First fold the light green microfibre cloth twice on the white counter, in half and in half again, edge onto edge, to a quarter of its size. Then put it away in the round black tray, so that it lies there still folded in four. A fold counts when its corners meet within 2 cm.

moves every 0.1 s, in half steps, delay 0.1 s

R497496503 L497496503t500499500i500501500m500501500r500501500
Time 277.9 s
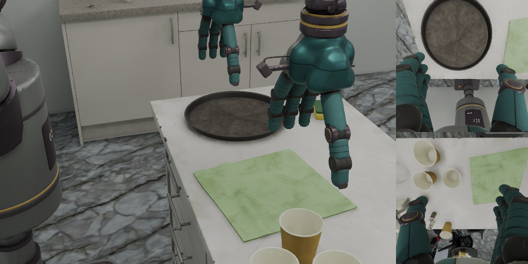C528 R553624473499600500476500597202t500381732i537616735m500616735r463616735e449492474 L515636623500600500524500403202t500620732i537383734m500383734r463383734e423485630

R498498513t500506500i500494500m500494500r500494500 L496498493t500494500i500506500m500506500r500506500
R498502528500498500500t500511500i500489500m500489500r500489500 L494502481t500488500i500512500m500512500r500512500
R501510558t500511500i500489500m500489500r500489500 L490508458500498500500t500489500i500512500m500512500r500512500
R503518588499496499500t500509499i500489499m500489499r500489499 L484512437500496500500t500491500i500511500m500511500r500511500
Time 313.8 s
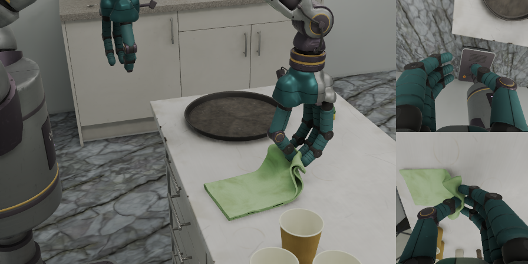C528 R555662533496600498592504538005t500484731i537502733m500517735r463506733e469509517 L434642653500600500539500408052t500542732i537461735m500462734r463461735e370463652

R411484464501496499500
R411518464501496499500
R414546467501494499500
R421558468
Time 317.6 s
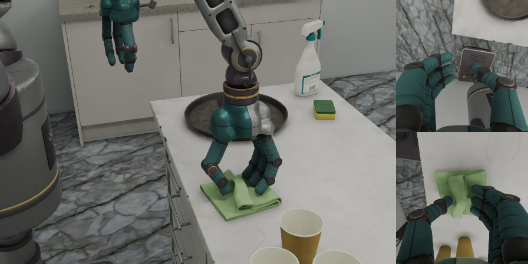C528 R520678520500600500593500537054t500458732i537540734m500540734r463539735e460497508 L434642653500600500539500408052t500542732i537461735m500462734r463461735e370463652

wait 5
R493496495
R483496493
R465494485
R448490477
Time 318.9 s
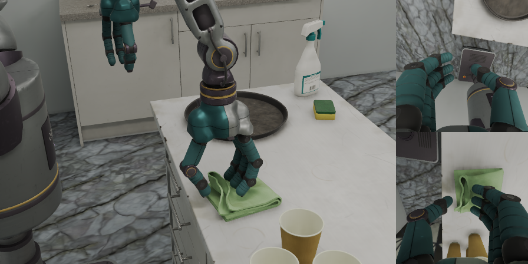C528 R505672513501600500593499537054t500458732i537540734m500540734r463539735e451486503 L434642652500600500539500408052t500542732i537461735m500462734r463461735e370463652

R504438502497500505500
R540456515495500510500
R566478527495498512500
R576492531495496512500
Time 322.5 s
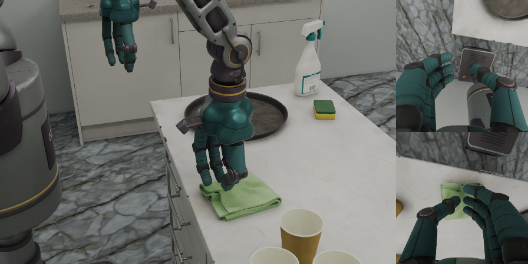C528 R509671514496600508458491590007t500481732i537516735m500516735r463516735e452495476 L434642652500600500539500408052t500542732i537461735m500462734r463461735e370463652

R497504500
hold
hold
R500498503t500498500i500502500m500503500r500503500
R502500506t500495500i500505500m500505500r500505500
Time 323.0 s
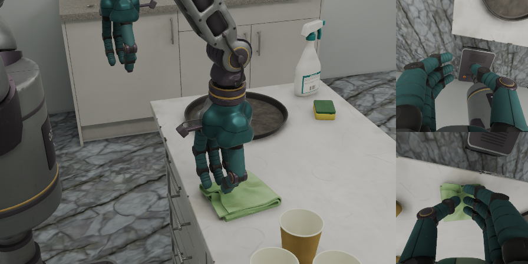C528 R509672514496600508458491590007t500481732i537517735m500516735r463516735e453495476 L434642652500600500539500408052t500542732i537461735m500462734r463461735e370463652

R505502509503500500500
R509504510504500502500
R511504512
R512506513503500500500
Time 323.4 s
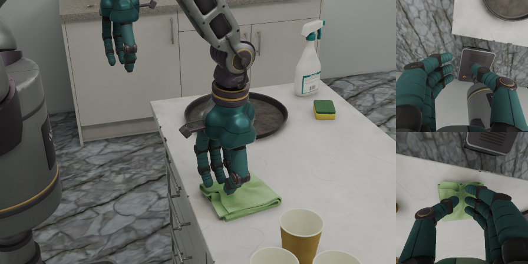C528 R511674516495599509458489590016t500476732i537521735m500521735r463521735e455498476 L434642652500600500539500408052t500542732i537461735m500462734r463461735e370463652

R508510512503500500500
R501512504503500500500
R492508500e507508505
R483504493
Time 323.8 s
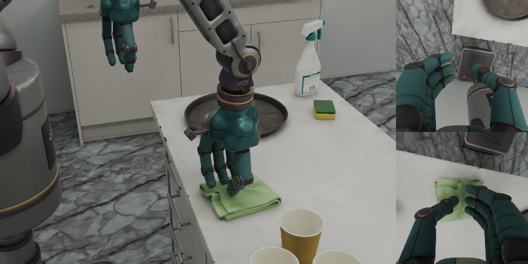C528 R512676517494599511458488590016t500476732i537521735m500521735r463521735e457501476 L435642652500600500539500408052t500542732i537461735m500462734r463461735e370463652

R479500492
R479498492
R483498493
R490498495
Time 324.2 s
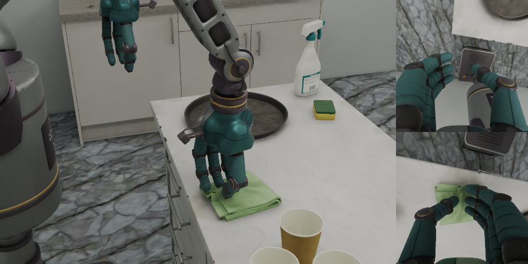C528 R508677516495599511458488590017t500476732i537521735m500521735r463521735e456499475 L434642652500600500539500408052t500542732i537461735m500462734r463461735e369463652

hold
hold
hold
R496488501t500506500i500495500m500495500r500494500
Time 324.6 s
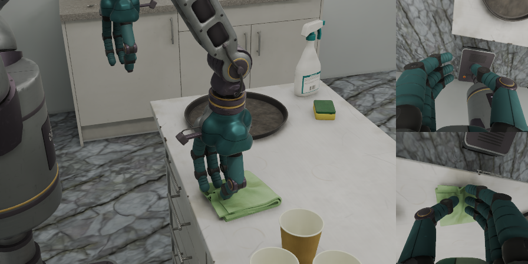C528 R508677516495599511458488590017t500476732i537521735m500521735r463521735e455499475 L435642652500600500539500408052t500542732i537461735m500462734r463461735e370463652

R496480501
R496478498496500498500i500495500m500495500
R496482496492500497500t500503499i500498499m500498499r500498499
R498488491492500497500t500501500i500498500m500499500r500499500
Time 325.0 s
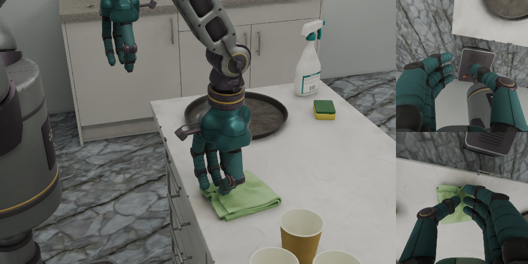C528 R508674515496600509458490590006t500482732i537516735m500516734r463515735e454496477 L434642652500600500539500408052t500542732i537461735m500462734r463461735e370463652

R501494489
R499504490497500500500
R499510496
R497514500
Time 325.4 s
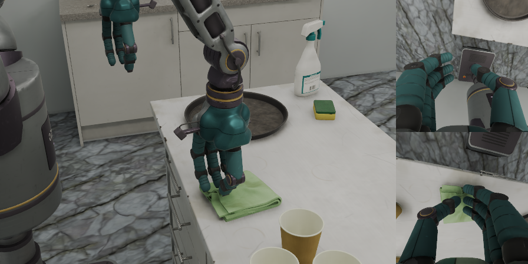C528 R508675513496600506458493590005t500482732i537515735m500515735r463515735e454496478 L434642652500600500539500408052t500542732i537461735m500462734r463461735e370463652

R497516500
R497516500
R500514500
R500510500
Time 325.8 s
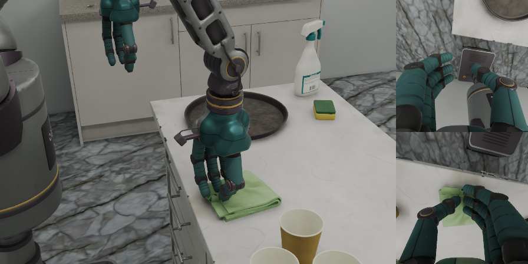C528 R508679513496600506458493590005t500482732i537515735m500515735r463515735e456498479 L434642652500600500539500408052t500542732i537461735m500462734r463461735e370463652

R497506500
hold
hold
hold
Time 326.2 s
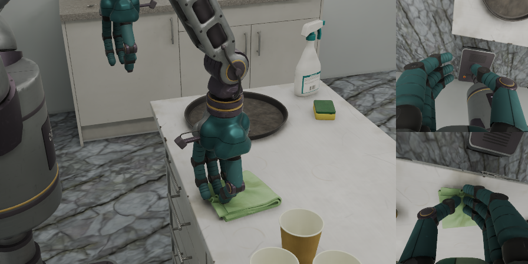C528 R508680513497600506458493590005t500482732i537515735m500515735r463514735e457499479 L434642652500600500539500408052t500542732i537461735m500462734r463461735e370463652

Rt500495500i500505500m500505500r500507500
Rt500491500i500507500m500509500r500510500
Rt500490499m500508500r500510499
Rt500492500i500504500m500504500r500504500
R499498501t500494500r500500501
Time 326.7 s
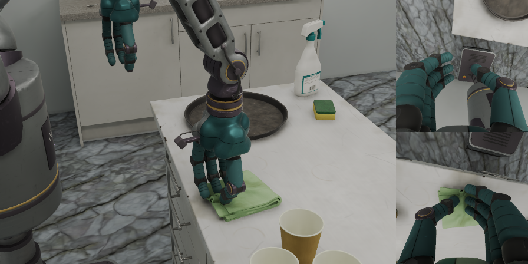C528 R508680513497600506458493590018t500476732i537521735m500522734r463522734e457499479 L434642652500600500539500408052t500542732i537461735m500462734r463461735e370463652

Rt500497500i500499500r500501500
Rt500504499i500497499m500498499r500499499
R499498499t500508498i500495499m500497499r500498499
Rt500509498m500496499r500497499
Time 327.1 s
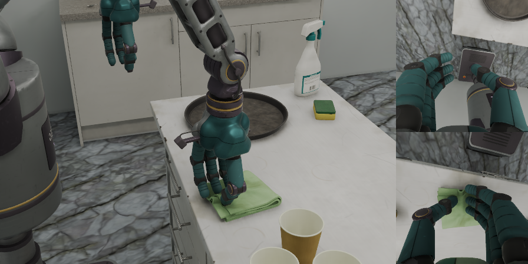C528 R508680513497600506458493590018t500475731i537519734m500522734r463523734e457499479 L434642652500600500539500408052t500542732i537461735m500462734r463461735e370463652

R497500500i500497499
Rt500504499
Rt500502500
R497498500t500500501
Rt500498502i500501501m500500501r500500501
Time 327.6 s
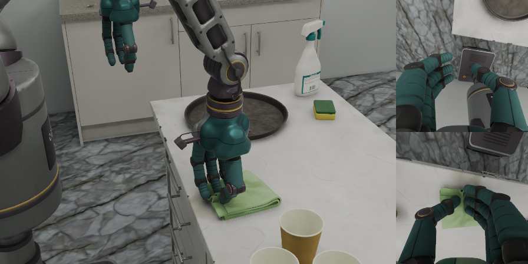C528 R508680513497600506458493590011t500480730i537518734m500519734r463521734e457499479 L434642652500600500539500408052t500542732i537461735m500462734r463461735e370463652

Rt500497501
hold
R497500500t500498501
hold
R500498500t500498501
Rm500501500r500501500
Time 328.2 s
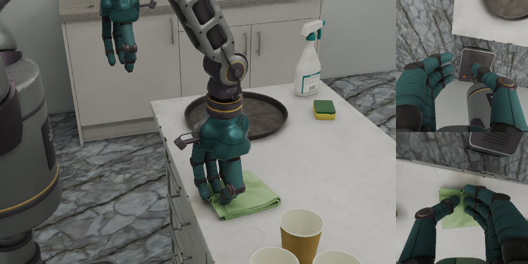C528 R508680513497600506458493590012t500479731i537518734m500519734r463521734e457499479 L434642652500600500539500408052t500542732i537461735m500462734r463461735e370463652

R497498500
hold
hold
R499498501
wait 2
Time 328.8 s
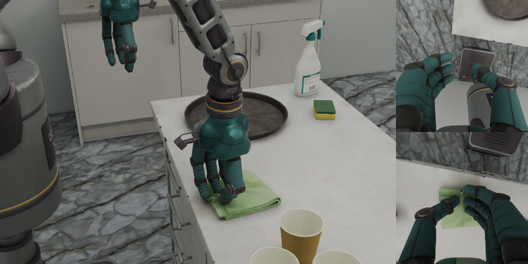C528 R508680514497600506458493590013t500478731i537518734m500520734r463521734e457499480 L434642652500600500539500408052t500542732i537461735m500462734r463461735e370463652

hold
Rt500498501i500501501m500501501r500501501
R497498503503500500500t500494501i500506501m500505501r500505501
R496496504504500502500t500490501i500510501m500509501r500508501
R494496505505500503500t500490501i500511500m500510500r500509500
R494496505505500503500t500491501m500509500r500507500
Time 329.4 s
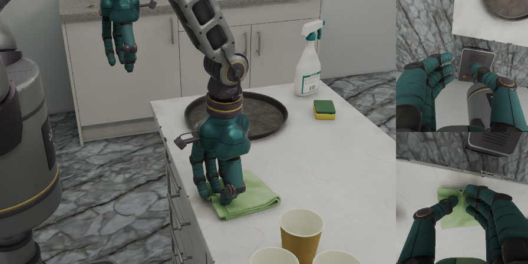C528 R507680515496600508458491590027t500472732i537527735m500527735r463527735e457500478 L434642652500600500539500408052t500542732i537461735m500462734r463461735e370463652

R494498505507500502500t500493501m500506500r500505500
R496496504t500494500m500503500r500502500
R496496504504500502500t500495500m500499500r500499500
R496496504504500502500m500499500r500499500
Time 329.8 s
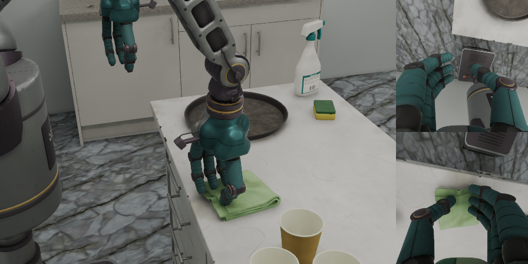C528 R507680516495599511458487590038t500466732i537530735m500532735r463531735e457500475 L434642652500600500539500408052t500542732i537461735m500462734r463461735e370463652

hold
Rt500501500i500498500
Rt500505499i500497499m500498499r500498499
Rt500508498i500495499m500497499r500496499
